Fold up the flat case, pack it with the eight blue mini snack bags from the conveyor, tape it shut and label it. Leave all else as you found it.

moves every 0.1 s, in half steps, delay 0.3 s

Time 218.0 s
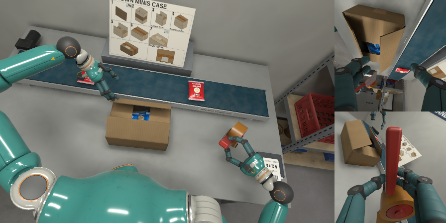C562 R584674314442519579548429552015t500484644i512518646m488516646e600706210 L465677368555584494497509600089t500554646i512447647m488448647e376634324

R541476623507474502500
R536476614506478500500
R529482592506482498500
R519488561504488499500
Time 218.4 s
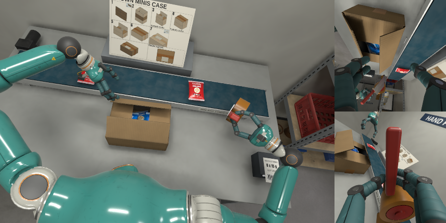C562 R592667341427513567542431559015t500484644i512518646m488516646e615699241 L465677368554584494497509600089t500554646i512447647m488448647e376634324

R509494529
R502496508
hold
hold
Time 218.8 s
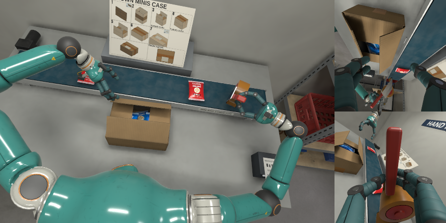C562 R596664355421511560536430562015t500484644i512518646m488516646e618693259 L465678368554584494497509600089t500554646i512447647m488448647e376634324

R500500500504500499500
Re488518516
Re477534533
Re471540543
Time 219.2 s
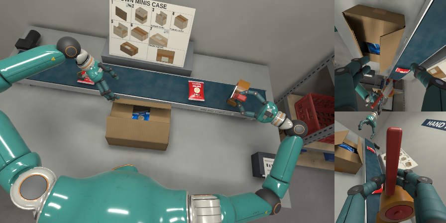C562 R596665355421511560536430561015t500484644i512518646m488516646e618693259 L465677368554584494497509600089t500554646i512447647m488448647e376634324

Re469538548
Re473528540
hold
hold
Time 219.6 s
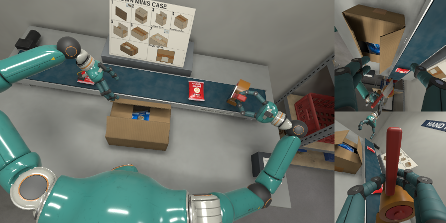C562 R597665355421511560537430561015t500484644i512518646m488516646e614699264 L465678368554584494497509600089t500554646i512447647m488448647e376634324

hold
hold
B499501499
B498504496
B496508493
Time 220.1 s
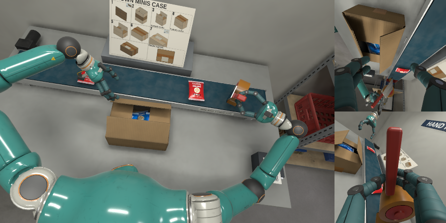C562 R597665355421511560537430561015t500484644i512518646m488516646e611703269 L465677368554584494497509600089t500554646i512447647m488448647e376634324

B494513489
B492517485
B491520481
Rt500526487i500474488 B489524478
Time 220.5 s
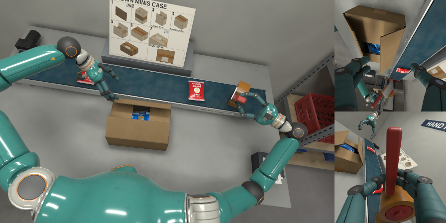C562 R596665353422511561538430560015t500484644i512518646m488516646e609703267 L465678367554584493498509600089t500554646i512447647m488448647e375634325

B487527476
B486530473
B485533470
B484535468
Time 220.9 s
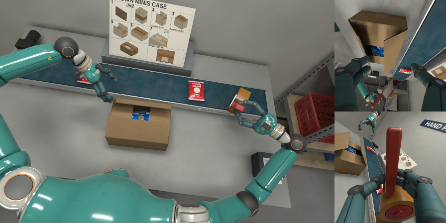C562 R592665341426511567542430558016t500484644i512518646m488515646e599703253 L462678365554584490505509599089t500554646i512447647m488448647e369634328

B483537467
B483537467
B483538466
B483539465
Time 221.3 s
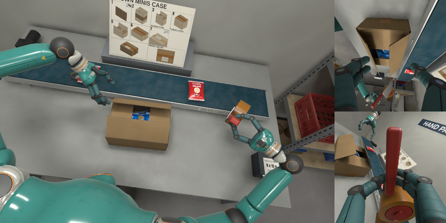C562 R585665325433511573547430553016t500484644i512517646m488515646e583703237 L458677361552584485515509599089t500554646i512447647m488448647e362634334

B483538465
B483538466
B483536467
R500498500501500497500 B484534469
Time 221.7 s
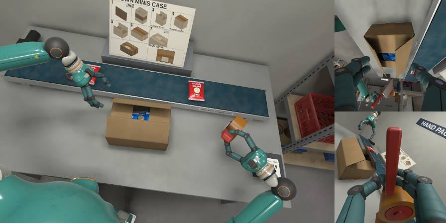C562 R576665308441511580552430548016t500484644i512517646m488515646e565703221 L454677358551584479525509596089t500554646i512447647m488448647e355634341

B485532471
B487530473
B488527476
B489523479
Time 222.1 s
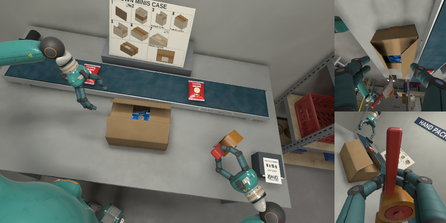C562 R566664294449511585556429543016t500484644i512517646m488515646e547703209 L449677355548584475534509594089t500554646i512447647m488448647e349634347

B491519482
B493515486
B494512490
B496508493
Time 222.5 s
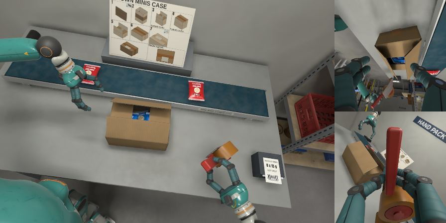C562 R558664285455511589559429539016t500484644i512517646m488515646e534703201 L445677353547584471540509591089t500554646i512447647m488448647e346634352

hold
hold
hold
R510506518498504513500 L508504500
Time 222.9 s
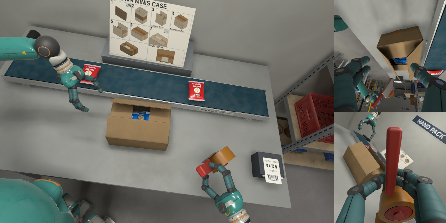C562 R555664282457511590560429538016t500484644i512517646m488515646e529703199 L444677353546584470542509590089t500554646i512447647m488448647e345634354

R520514536493510532500 L516508497
R532526555490516549500 L526514496
R541532569488520562500 L534516496
R542532575487520567500 L537518497
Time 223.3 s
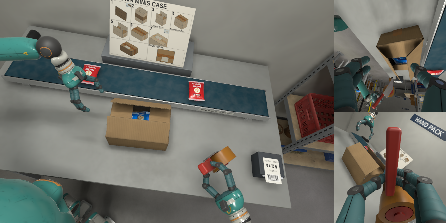C562 R558666286459509591569438538016t500484644i512517646m488515646e529703200 L446678352546584470542509590089t500554646i512447647m488448647e346635355

R542532575486522569500 L537516497
R543532577486522569500 L536516495
R543532577486522569500 L538516494
R543532577484522570500 L536518495
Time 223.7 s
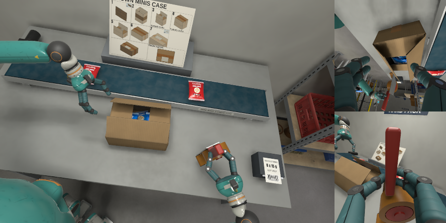C562 R567673302471501596594483529016t500483644i512517646m488515646e529705208 L454682352546584470542509590089t500554646i512447647m488448647e354636356

R543534577485522572500 L536518495
R545530576485522572500 L536518495
R545530576485522572500 L538518494
R542532575486522569500 L536520495
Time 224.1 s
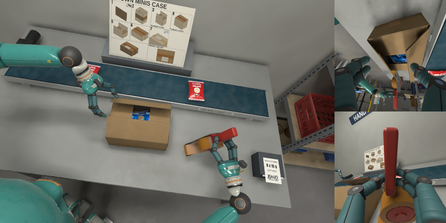C562 R577681318486500599592536513015t500483645i512516646m488515646e529705217 L462686351546584470542509590089t500554646i512447647m488448647e361638357

R539540570486522567500 L537524497
R526558549491514557500 L532540496
R514574523497508543500 L526556496
R502578508499504532500 L518564498
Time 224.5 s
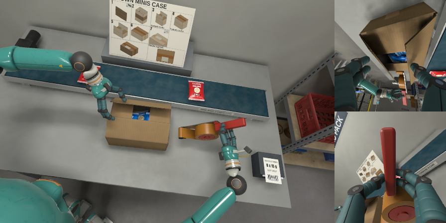C562 R587689334500508600563577494015t500483645i512516646m488516646e530700229 L470691350546584470542509590089t500554646i512447647m488448647e369641358

R499566503501502525500 L514562498i500501500
R494550502502500518500 L506560498t500499500
R494530502500500515500 L500552500e504518501
R494512502 L498538501i500503500
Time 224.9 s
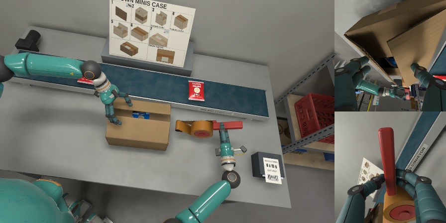C562 R588705337502509600541591491015t500483645i512516646m488516646e527702234 L475702349546584471542508590091t500555645i512445647m488448647e374647358

R498504501499500504500 Li500503500
R500500500499500504500 Lt500502500
Li500503501
Lt500503500
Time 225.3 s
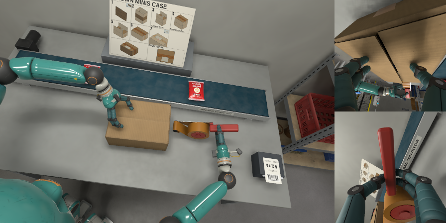C562 R587710337501509600536593491015t500483645i512516646m488516646e526703235 L476707349547583471543508590088t500552645i512446646m488448647e375649358

R499498503 Li500504501
R490500503504496501500 L498518501
R482502502506494500500 L498520501t500504500i500504501
R478502503504496501500
R480500504503498503500
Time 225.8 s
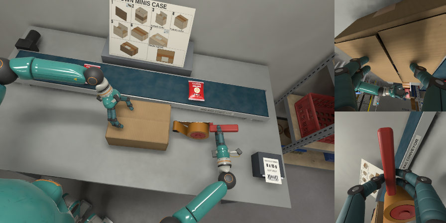C562 R587710337501509600535593491015t500483645i512516646m488516646e526703235 L476707349547583471543508590088t500552645i512446646m488448647e375649358

R487502504502498512500 L498520501497498503500t500505501
R492502502502500518500 Li500504502
hold
Ri500478489m500473487
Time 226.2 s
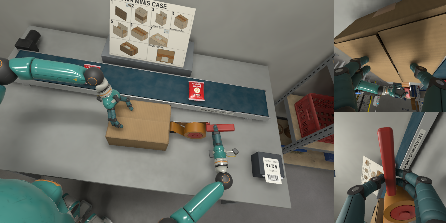C562 R582710338498506600535594495015t500483645i512516646m488517646e524706234 L476707349547583471543507590088t500553645i512446646m488448647e374649358

Lt500506500i500505501
hold
R495502504500498506500 Lt500507499
R495504504500500508500
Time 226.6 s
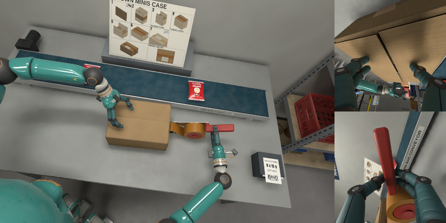C562 R582710337498505600530595495016t500483645i512515645m488517646e524707233 L475707349547583471542507590088t500553646i512447647m488448647e374649358

R495504504502502512500
R497506503500502515500 L499520503i500504500
R497504505501500516500 Lt500507499
R499502504501500516500
R499498504500500515500
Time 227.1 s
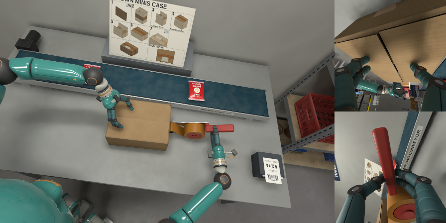C562 R582711337500505600525597496016t500483645i512515645m488518646e523707233 L475707349547583471542508590089t500553646i512447647m488448647e374649358

R501500504501498516500
R501500504503498516500
R499490504502500512500 Lt500507500
R499478504500500508500
